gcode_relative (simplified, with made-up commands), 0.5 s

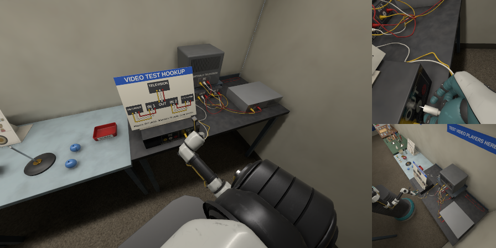R 423 -394 45, 73 3 -68, -28 -90 -34, 10, tips 15 29 124, 15 64 125, 6 44 74, -10 40 66, -22 39 59. Base. Head -38 45. Camera 66 -54 669, 54 -43 -73, -62 -79 1

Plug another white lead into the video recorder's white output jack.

G91 G1 X-1.9 Y2.2 Z-4.6 A0.0 B0.0 C0.0 S10.1
